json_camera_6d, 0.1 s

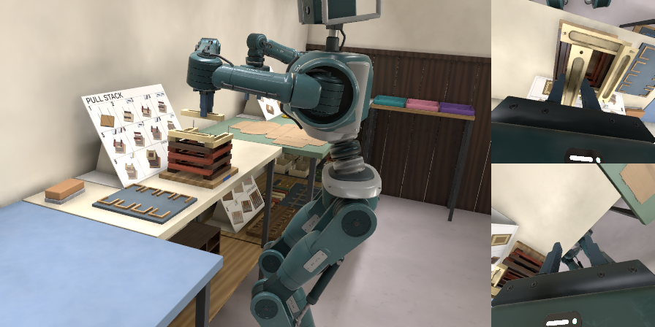R 29 -263 1698, -7 95 31, 86 -10 50, 45. L -131 -171 1442, -7 95 30, -38 25 -89, 30. Base. Camera 493, 6 -95 -30
{"right": {"position": [0.029, -0.263, 1.698], "rotation": [-0.504, -0.299, 0.810, 0.861, -0.101, 0.498], "gripper": 0.045}, "left": {"position": [-0.131, -0.171, 1.442], "rotation": [0.920, 0.177, -0.349, -0.385, 0.251, -0.888], "gripper": 0.030}, "base": [0.000, 0.000, 0.000]}

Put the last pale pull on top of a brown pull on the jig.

{"right": {"position": [0.029, -0.263, 1.698], "rotation": [-0.504, -0.299, 0.810, 0.861, -0.101, 0.498], "gripper": 0.045}, "left": {"position": [-0.115, -0.173, 1.457], "rotation": [0.921, 0.177, -0.348, -0.384, 0.251, -0.889], "gripper": 0.020}, "base": [0.000, 0.000, 0.000]}
